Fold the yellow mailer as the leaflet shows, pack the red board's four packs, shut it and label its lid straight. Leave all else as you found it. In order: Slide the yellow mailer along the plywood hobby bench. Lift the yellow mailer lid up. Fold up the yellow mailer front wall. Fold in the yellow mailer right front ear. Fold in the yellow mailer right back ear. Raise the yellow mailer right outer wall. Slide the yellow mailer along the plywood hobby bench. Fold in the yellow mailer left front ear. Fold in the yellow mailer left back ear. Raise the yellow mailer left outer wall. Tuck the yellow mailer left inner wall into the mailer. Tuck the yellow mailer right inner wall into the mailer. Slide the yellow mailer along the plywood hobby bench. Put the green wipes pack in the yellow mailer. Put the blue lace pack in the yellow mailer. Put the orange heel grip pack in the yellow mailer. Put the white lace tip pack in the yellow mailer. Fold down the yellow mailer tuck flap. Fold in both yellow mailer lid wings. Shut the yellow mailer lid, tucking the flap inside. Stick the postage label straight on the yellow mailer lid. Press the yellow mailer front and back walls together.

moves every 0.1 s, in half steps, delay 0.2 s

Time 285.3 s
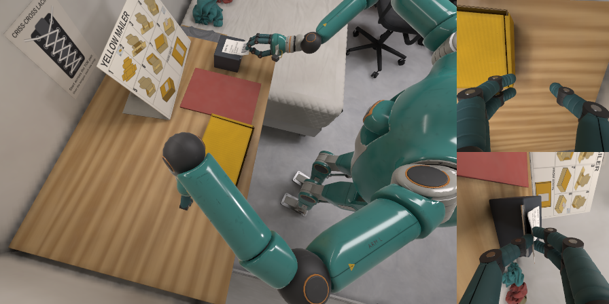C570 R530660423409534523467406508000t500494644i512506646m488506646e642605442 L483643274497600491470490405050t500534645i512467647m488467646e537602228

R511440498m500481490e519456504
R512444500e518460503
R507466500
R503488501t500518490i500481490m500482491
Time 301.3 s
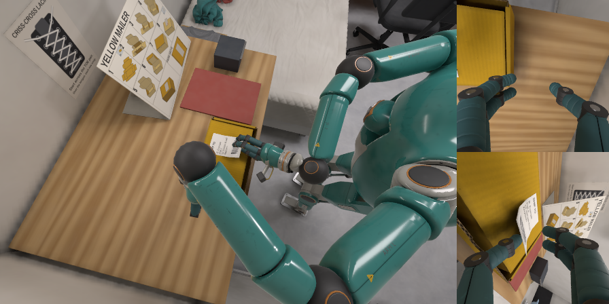C570 R518655311427550547453414518029t500476645i512522647m488522647e593612350 L488644270497599489482489402049t500534646i512468647m488467647e541596223

R500500500
hold
hold
hold
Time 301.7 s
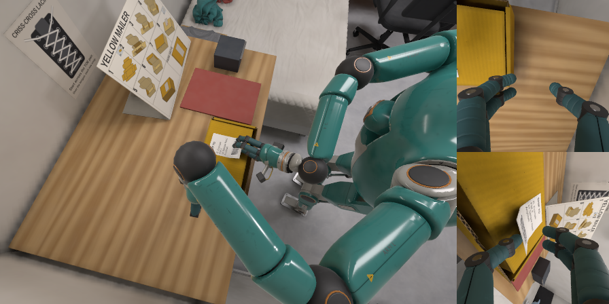C570 R518656311428551547451415518029t500476646i512522647m488522647e593612350 L488644270497599489482489402049t500534646i512468647m488467647e541596223

L500510531500514500500
R499500498 L501522558500530500500
R499500498500498500500 L503528569499536498500
L505526568499534498500
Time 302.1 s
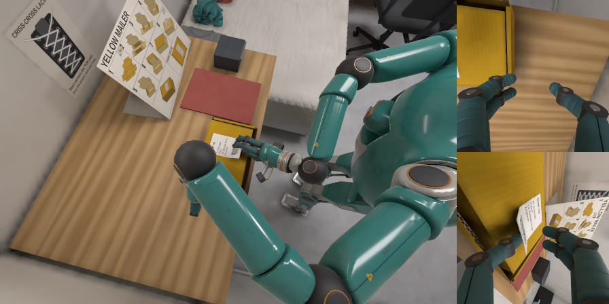C570 R518656311428551547451415518029t500476646i512522647m488522647e593612350 L488645273497599490478489403049t500534646i512468647m488467647e540597224

L507524571500534500500
R500500500500498500500 L509524575502534499500
L513526581502532499500
R499500498 L517526584500530500500
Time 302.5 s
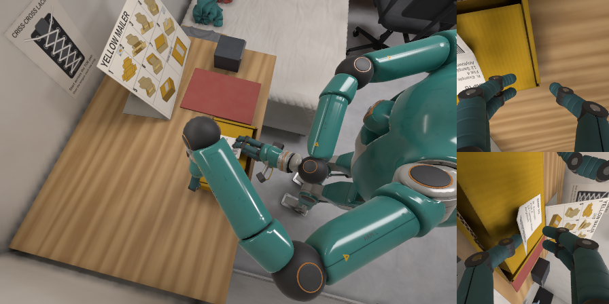C570 R518656311427551546451415518029t500476646i512522647m488522647e593612350 L489651288495599490453489413049t500534646i512468647m488467647e535603233

R499500498 L518530574500524500500
R500500500500498500500 L517534558501516502500
L512536530501508502500
R500502500 L505536508e499508503
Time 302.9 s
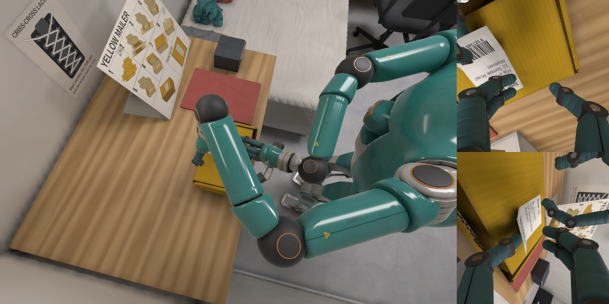C570 R518656311427551546451415517029t500476646i512522647m488522647e593612350 L492657306494599492434490425049t500534646i512468647m488467647e531609244

L503522501
Rt500501499
Li500497501m500497501
R502500499 Li500496501
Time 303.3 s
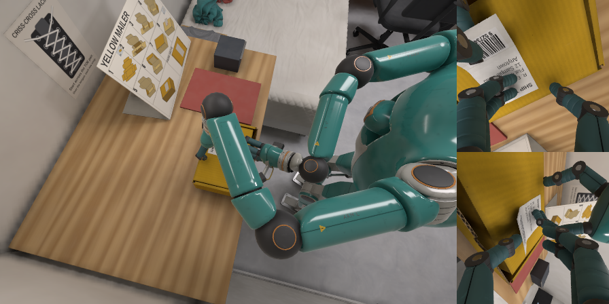C570 R518656311427551545451414517030t500475646i512522647m488522647e593612351 L494662310492599493432490428047t500534646i512470646m488469646e530610246

R513498494 Li500495501m500496502
R525496491 Li500494502m500495502
R534496490
R527498495t500502500 Li500494502m500495502
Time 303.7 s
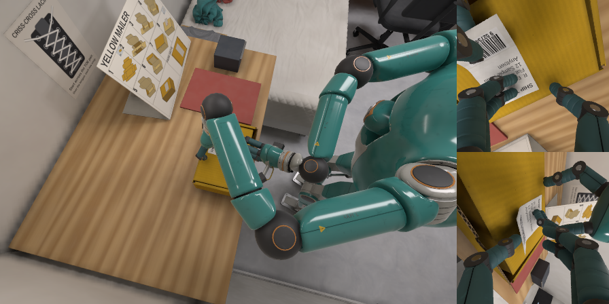C570 R519656311427551545451414517031t500474646i512522647m488522647e593612351 L494662310493600494432491428047t500534646i512470646m488469645e530610246

R514500496 Lm500494502
Li500493502
hold
hold
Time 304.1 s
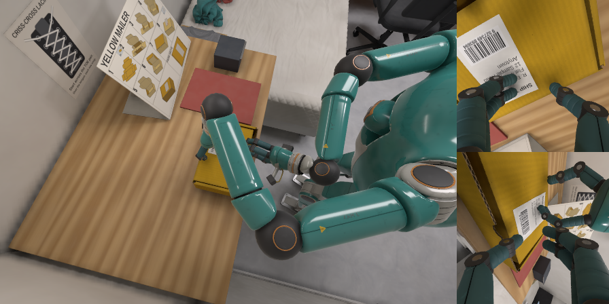C570 R525656309427551545451414517028t500477645i512522647m488522647e592612352 L494662310493600494432490428048t500534646i512469646m488469646e530610246

R498500501 Li500492501m500493502
hold
R518506498497496502500e497496514 L499508498
R552518493491492508500e496506531 L497494495
R568534493490486514500t500504501i500495500m500495500e497520537 L490490492i500494501m500493502
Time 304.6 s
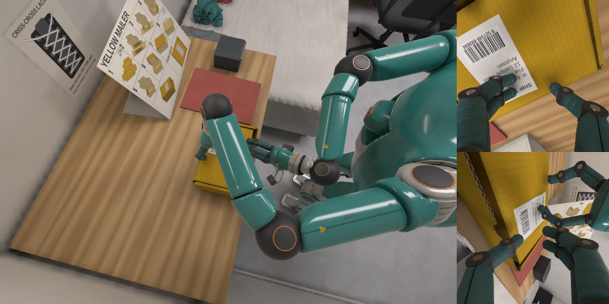C570 R525656309427551545451415517027t500477645i512522647m488522647e592613352 L494661310493600494432490428048t500534646i512468646m488468646e530610246

R562550494493480516500 L479492489i500501500m500496501
R542562500498478515500t500505500i500494500m500495500 L478502490i500504500m500503499
R518564503502478511500t500506500i500494500m500495500 L487510494i500505499m500505498
R494552506503480508500t500504499i500497499m500497499 L493514497
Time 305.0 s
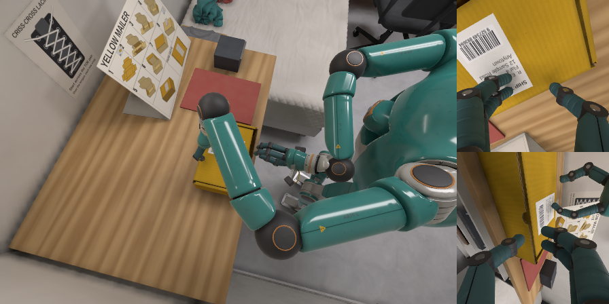C570 R537662307418546534457411517022t500480646i512519647m488519647e592616359 L492660308493599493432490428055t500534646i512461647m488462648e530609246

R474528507500486504500t500511496i500492497m500492497e500502514 L497514499
R469512507500494500500t500503499i500497499m500498499e498494508 L511516495i500501500m500502500
Rt500507497i500494498m500495498 L533514489i500501501
Rt500496502i500502502m500502502 L552514484i500500501m500500501
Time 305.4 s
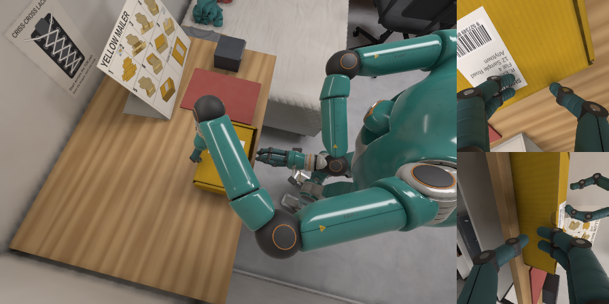C570 R537673308411540522461408510009t500487645i512513646m488513646e592620364 L490661308493599493432490428051t500534646i512466646m488466646e530610246

L558512483i500498501
L559512485i500496502m500496502
Ri500502500 L558512487i500495502m500495502
L559512485i500494502m500494502
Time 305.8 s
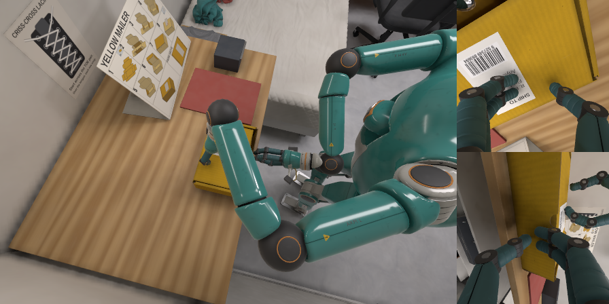C570 R535673308411541521461409510007t500488645i512511646m488512646e592620364 L499662306492599493432490427046t500534646i512471646m488471645e532610240

L558512483i500493502m500493502
L536500494i500492501m500493502
L499480513i500492501m500492502
L462472533
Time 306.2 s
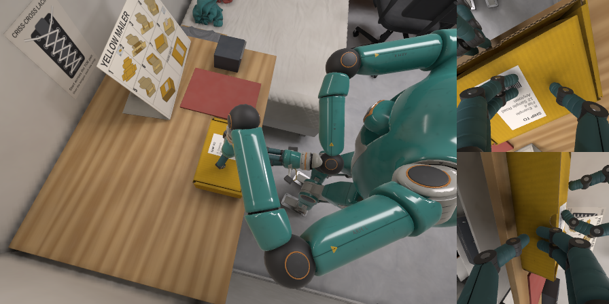C570 R535673308411541521461409510010t500486645i512513646m488513647e592620364 L511662303492599494432490427046t500534646i512470646m488470646e534608234

L438482541i500501500m500501500
L432500542i500503500m500503499
L433510540
L450518529i500502499m500502499
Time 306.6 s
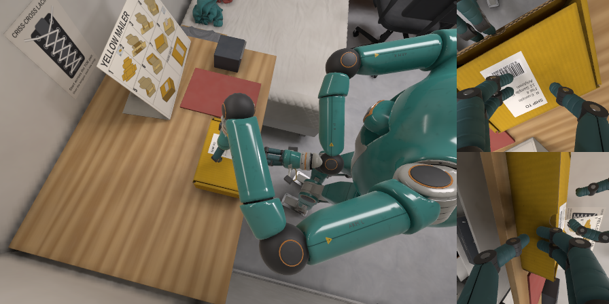C570 R535673308411541521461409510010t500486645i512513646m488513647e592620364 L504658308493599493432490427053t500534646i512463647m488463648e531609242

L475528516
L502526503
L529518494
L546518487e505496473
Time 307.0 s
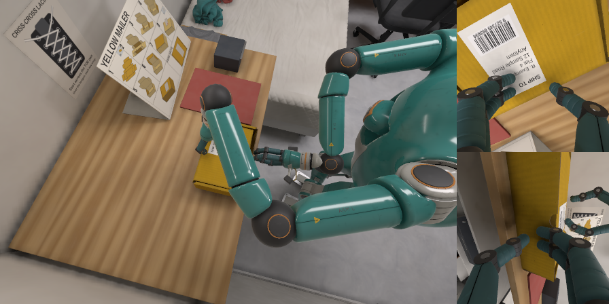C570 R535673308411541521461409510010t500486645i512513646m488513647e592620364 L494661315493599492432490428050t500534646i512467647m488468646e529612252

L553514483m500495502e507496470
L555512482i500495502m500493502
L553512483m500492502
L553514483i500495502m500492502
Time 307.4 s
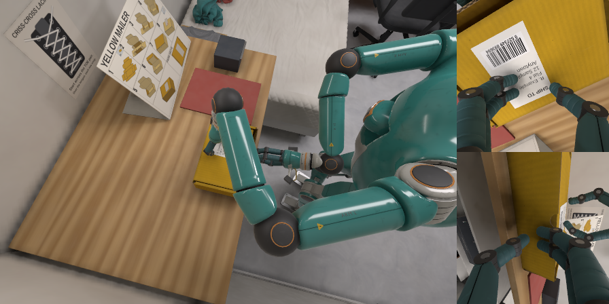C570 R535673308411541521461409510010t500486645i512513646m488513647e592620364 L501662314492599494432490427046t500534646i512470645m488472645e530611247

L554514485i500494502m500491502
R509498499 L543492482496500498500i500493502m500491502
R526496493 L523456476496496498500m500491502
R538478497501500497500t500494500i500505500m500505500 L499432468500488500500t500505500i500494500m500492500
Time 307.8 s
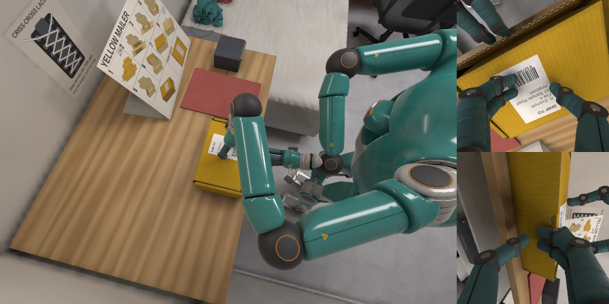C570 R535673308411541521461409510010t500486645i512513646m488513647e592620364 L512662311492599494432490427047t500534646i512470646m488470646e532611241

R544454510499500491500 L482436452500478500500i500498499m500499499
R540436529496500486500t500492500i500507500m500507500e494456546 L473450441499470498500t500507500i500496499m500498499
R530426545496500482500t500490500i500510500m500510500e495446564 L471456438499468498500t500505500
R524424558497500480500t500493500i500507500m500507500e502448574 L470456436497468499500t500507500i500494500m500495500
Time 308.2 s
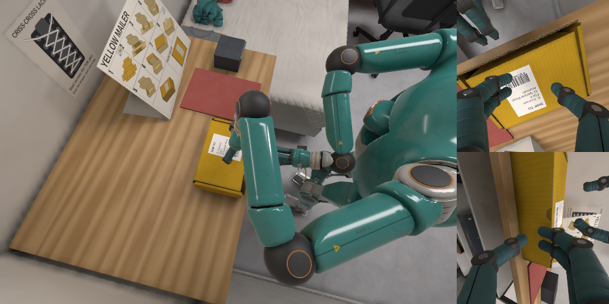C570 R542668308412543521458410510017t500482645i512516646m488516647e592618367 L513651303493599492439490421059t500537646i512462647m488460647e534604236

R522430566496502482500t500488500i500513500m500513500e509454579 L470456436498468501500
R520434570496502482500t500495500i500506500m500506500e516456582 L468456437500466500500t500507500i500493500m500493500
R520434570496500482500t500489500i500512500m500512500e523458582 L468456437500466500500
R515450554498500485500t500487500i500513500m500513500 L475464452500476500500
